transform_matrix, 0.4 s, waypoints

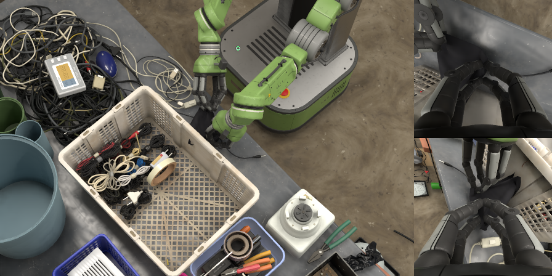R 547 158 58, 56 65 -52, 83 -37 42, 0, tips 18 -5 147, 18 5 148, -18 7 149, -18 -7 149. L 590 243 37, 17 -25 -95, -30 91 -29, 0, tips 18 8 148, 18 -7 148, -18 -5 149, -18 5 149. Camera 1145 805 1795, -28 -30 -91, -75 66 1
right matrix: -0.082 0.827 0.557 0.547 0.665 -0.371 0.648 0.158 0.742 0.424 -0.520 0.058; gripper: 0.000; thumb: 0.018 -0.005 0.147; index: 0.018 0.005 0.148; middle: -0.018 0.007 0.149; ring: -0.018 -0.007 0.149
left matrix: -0.938 -0.300 0.172 0.590 -0.336 0.909 -0.245 0.243 -0.083 -0.288 -0.954 0.037; gripper: 0.000; thumb: 0.018 0.008 0.148; index: 0.018 -0.007 0.148; middle: -0.018 -0.005 0.149; ring: -0.018 0.005 0.149

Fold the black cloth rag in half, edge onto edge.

right matrix: -0.081 0.824 0.561 0.543 0.665 -0.374 0.646 0.159 0.742 0.425 -0.518 0.052; thumb: 0.018 0.011 0.139; index: 0.018 -0.021 0.134; middle: -0.018 -0.020 0.135; ring: -0.018 0.021 0.134
left matrix: -0.939 -0.300 0.170 0.583 -0.336 0.906 -0.256 0.244 -0.077 -0.298 -0.951 0.029; thumb: 0.018 -0.004 0.142; index: 0.018 0.008 0.141; middle: -0.018 0.012 0.140; ring: -0.018 -0.012 0.140
